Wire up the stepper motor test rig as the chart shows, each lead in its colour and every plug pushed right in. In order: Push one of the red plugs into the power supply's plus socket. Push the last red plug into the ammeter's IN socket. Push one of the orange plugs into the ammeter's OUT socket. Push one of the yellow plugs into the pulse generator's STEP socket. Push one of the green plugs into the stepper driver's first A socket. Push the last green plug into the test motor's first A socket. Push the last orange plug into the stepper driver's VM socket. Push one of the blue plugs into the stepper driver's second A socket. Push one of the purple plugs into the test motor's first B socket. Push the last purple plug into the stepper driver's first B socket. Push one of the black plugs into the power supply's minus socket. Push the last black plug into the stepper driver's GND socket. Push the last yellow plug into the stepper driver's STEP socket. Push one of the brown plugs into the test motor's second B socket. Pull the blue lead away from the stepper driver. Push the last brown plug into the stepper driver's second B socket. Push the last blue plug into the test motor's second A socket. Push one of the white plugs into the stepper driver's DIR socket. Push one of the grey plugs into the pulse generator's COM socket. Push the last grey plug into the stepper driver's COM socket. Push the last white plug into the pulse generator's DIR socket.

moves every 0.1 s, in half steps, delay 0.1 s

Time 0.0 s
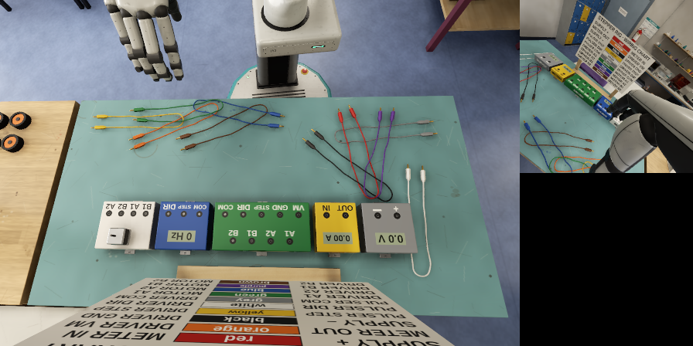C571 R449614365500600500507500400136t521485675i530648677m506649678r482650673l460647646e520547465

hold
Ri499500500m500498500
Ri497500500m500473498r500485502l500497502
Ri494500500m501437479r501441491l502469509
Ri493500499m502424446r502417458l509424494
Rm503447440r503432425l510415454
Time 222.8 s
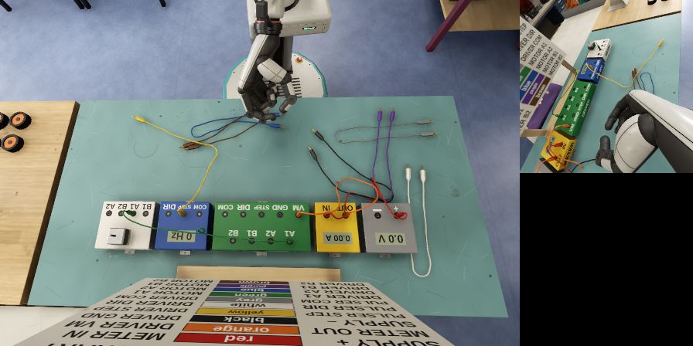C571 R508652339553554435419554477005t524548655i525585657m509562605r486557593l470555585e508547480

R495504517496478526500
R495502515494478525500
R495504517494478525500
R495504517496478524500
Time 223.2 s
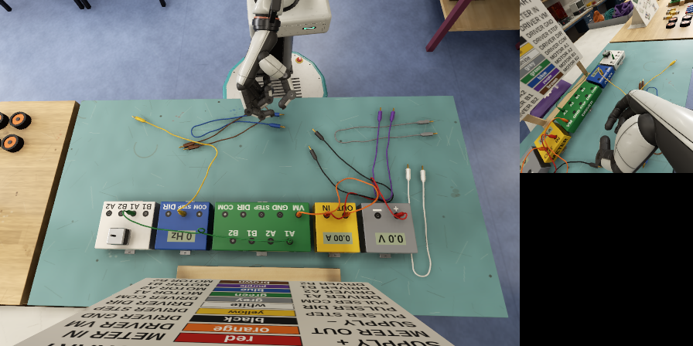C571 R507653343552562442415535461005t524548655i525585657m509562605r486557593l470555585e508547483

R495508517496478524500
R495508517496476524500
R497508518496476524500
R495508515496476524500
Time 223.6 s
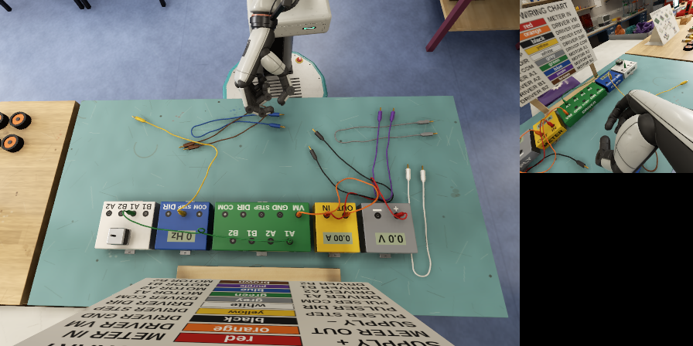C571 R506655347550571450419518444005t524548655i525585657m509562605r486557593l470555585e508547485

R497510518496476524500
R497510518498476522500
R499512520498474522500
R499514518498474522500
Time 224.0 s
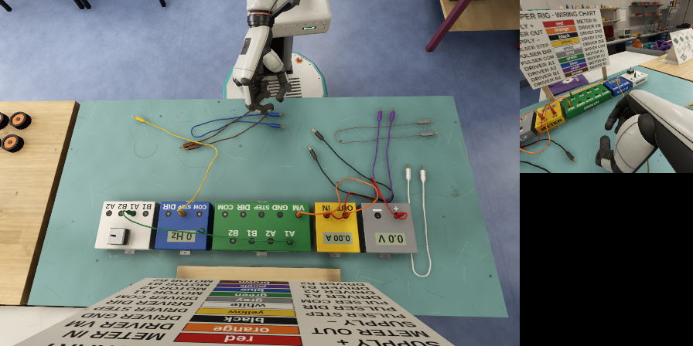C571 R505659351545578457429502429005t524548655i525585657m509562605r486557593l470555585e509547487

R497516516501474520500
R498518514501472520500
R497520516501472520500
R499520518501472518500
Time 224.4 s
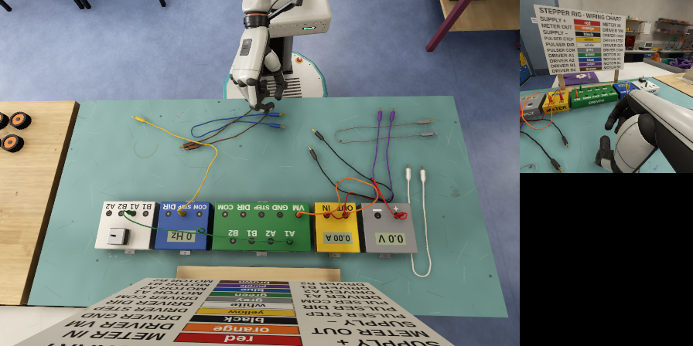C571 R505663355540586467447492416005t524548655i525585657m509562605r486557593l470555585e509547485

R499520518501472518500
R501524516503472519500
R500526514503472517500
R500528514504470515500
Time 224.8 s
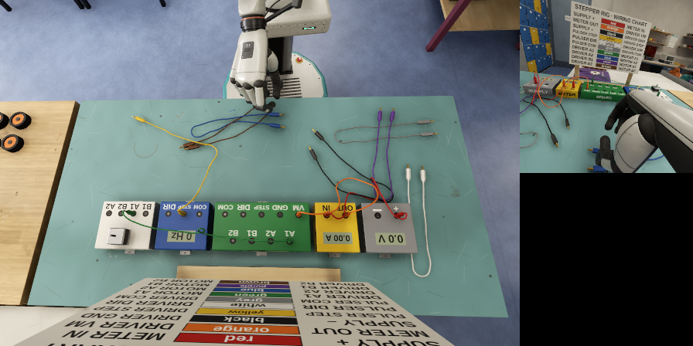C571 R504669360533591476468487406005t524548655i525585657m509562605r486557593l470555585e508547482

R500534514506470515500
R500538514506470513500
R500546512509474510500
R498552510511482506500
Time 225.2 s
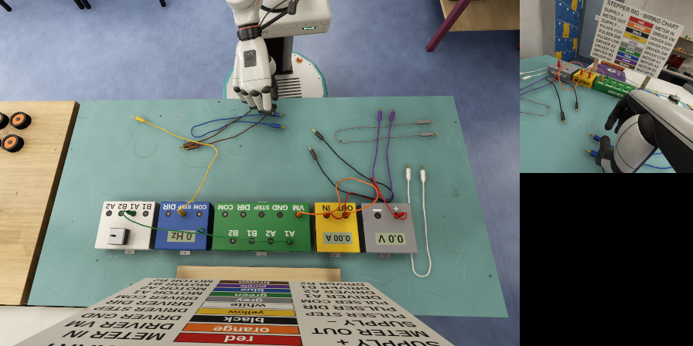C571 R504678363528595488491490401005t524548655i525585657m509562605r486557593l470555585e506548474

R499554508512490500500
R499548506511498498500
R497538504509502497500
R498530502506502499500
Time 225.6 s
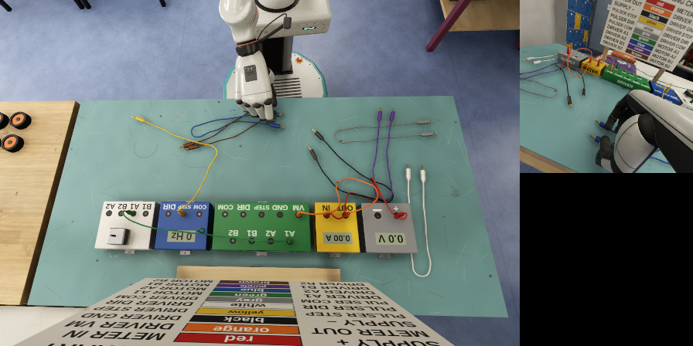C571 R504689365529596497495499400005t524548655i525585657m509562605r486557593l470555585e502549463

R498516502
R500502502500500500500
R500498502
hold
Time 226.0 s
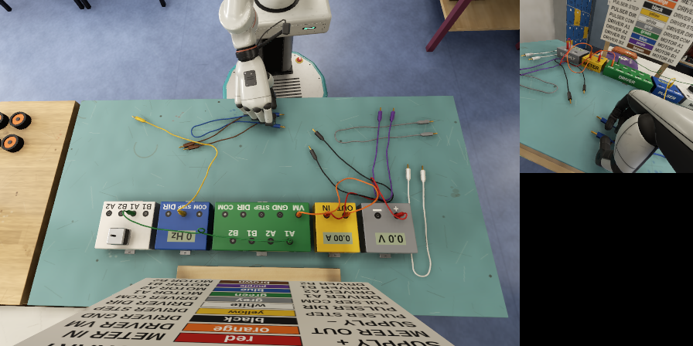C571 R504691365529596498495500400005t524548655i525585657m509562605r486557593l470555585e501550461

hold
hold
R500504502
R498508502
R498508500
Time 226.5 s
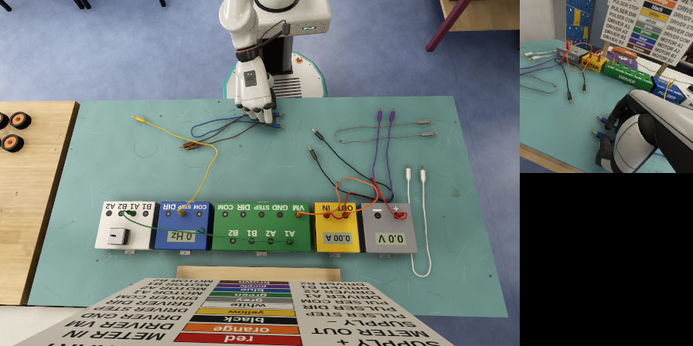C571 R504692365529596499495500400005t524548655i525585657m509562605r486557593l470555585e501550460

R500506500
R501504504
R501502506
R499498508
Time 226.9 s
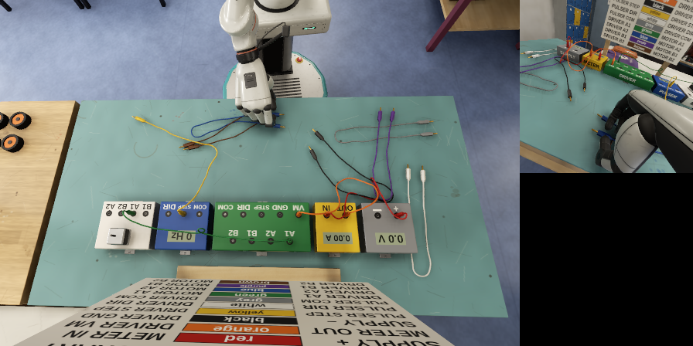C571 R504693365529596498495500400005t524548655i525585657m509562605r486557593l470555585e501551460

R498498510
R500498510
R500498510
R500500510
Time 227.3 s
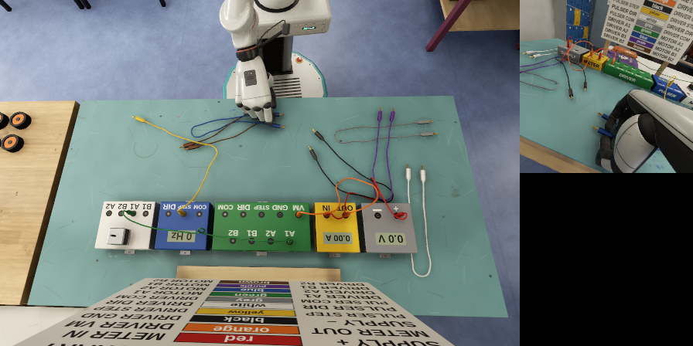C571 R504693367529596498495500400005t524548655i525586657m509562605r486557593l470555585e501550461

R500502510
R499504506
R500506500
R500508498
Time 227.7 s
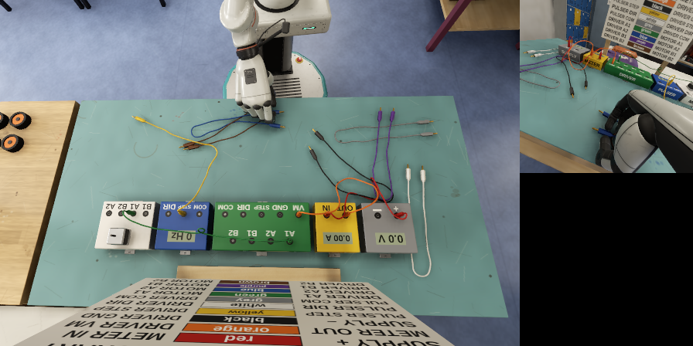C571 R504694368529596498495500400005t524548655i525586657m509562605r486557593l470555585e501550461

R500506498
R500502498
hold
hold
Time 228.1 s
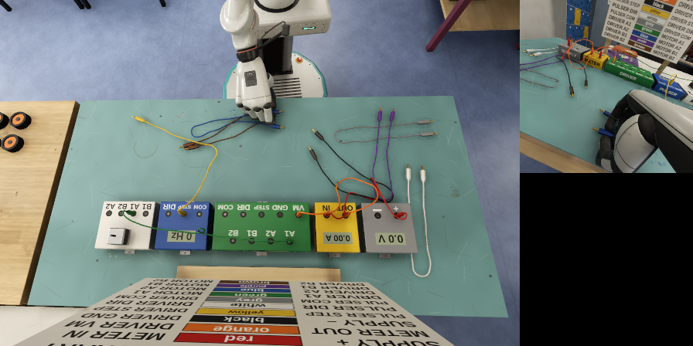C571 R504695368529596498495500400005t524548655i525585657m509562605r486557593l470555585e501551460

Rt500503500i500497500
Rt500505500i500495500
Ri500495500
Rt500504500i501494500
